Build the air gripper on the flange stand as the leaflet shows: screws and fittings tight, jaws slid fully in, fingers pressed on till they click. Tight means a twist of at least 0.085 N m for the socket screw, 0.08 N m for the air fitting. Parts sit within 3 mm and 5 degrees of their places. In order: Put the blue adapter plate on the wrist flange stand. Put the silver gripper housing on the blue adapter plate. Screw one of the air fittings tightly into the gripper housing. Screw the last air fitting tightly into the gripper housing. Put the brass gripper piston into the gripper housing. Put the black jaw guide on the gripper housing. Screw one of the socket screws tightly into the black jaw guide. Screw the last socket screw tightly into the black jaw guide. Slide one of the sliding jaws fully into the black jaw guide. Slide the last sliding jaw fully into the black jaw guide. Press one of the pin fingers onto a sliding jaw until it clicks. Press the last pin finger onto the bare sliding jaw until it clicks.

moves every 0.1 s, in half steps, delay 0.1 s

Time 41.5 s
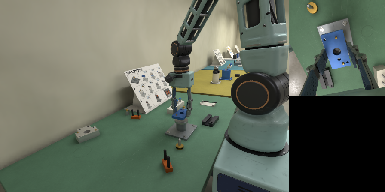C517 R535579417501600499419501558053e563448358

R500506500500498500500
R498516500
R498514500
R498508500
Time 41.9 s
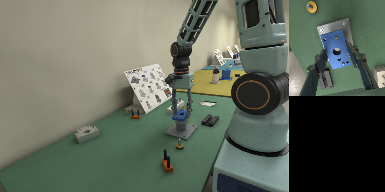C517 R535580417501600499418501557053e562448359

R498506498
R498508500
hold
hold
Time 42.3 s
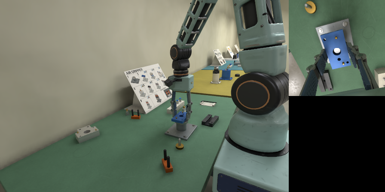C517 R534582417501600500418501557053e561449361

hold
R500506500
R500512500
hold
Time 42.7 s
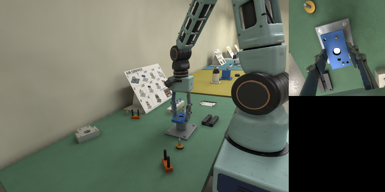C517 R534583417501600500418501557053e561449361

R500502500
hold
hold
R500502502500502500514
R500502502500502500513
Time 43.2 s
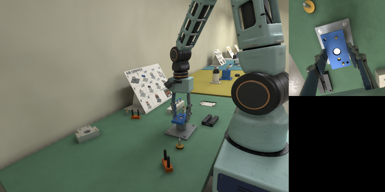C517 R534584417501600500418501557053e560449362

hold
hold
hold
hold
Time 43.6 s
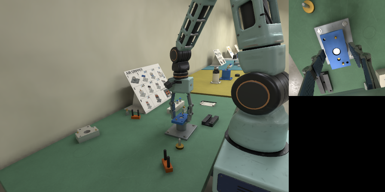C517 R534584417501600500419501558066e560449362

R498482498
R490464498500502500500
R466462497500512500500
R439470500500526500500
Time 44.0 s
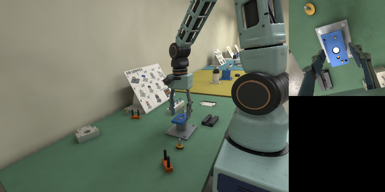C517 R533579416501600500420501560066e562448360

R406478502500540500500
R384484502500552500540
R375492504500558500540
R376498506500558500540
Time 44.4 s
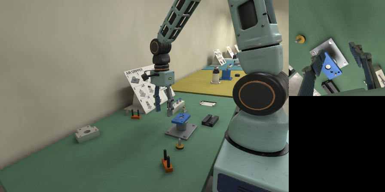C517 R511575417501600500444501583072e556449361

R377500502500560502540e426524522
R376502496500560502532
R380502497500558502500
R380502501502558502500
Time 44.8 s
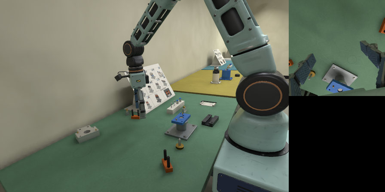C517 R488575417502600499480501598118e540455367

R376506500502560502500
R372510497502560502500
R376516500502560502500
R379522503500558502500
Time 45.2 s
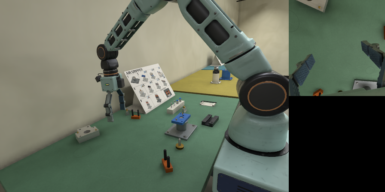C517 R458576417501600499530501595122e522465369

R379528503500558502500
R381532503502558502500
R396536502502550502500
R414536503502540502500
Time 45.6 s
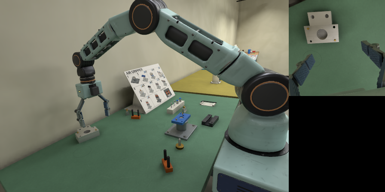C517 R432582416501600499568500573122e503483371

R444538505502524502500
R473536503501510504500
R491520502
R500504502500500502500
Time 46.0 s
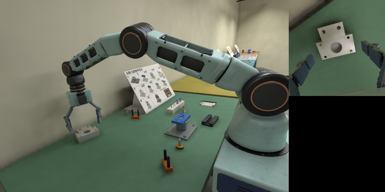C517 R422590416500600499579500562122e494499374

hold
hold
hold
R500518500
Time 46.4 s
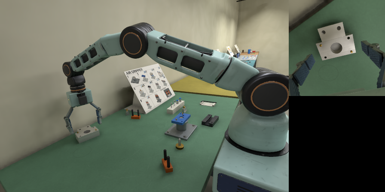C517 R422590417500600499578501562122e494499374

R500534498500502500500
R501540496
R500534498
R500520500
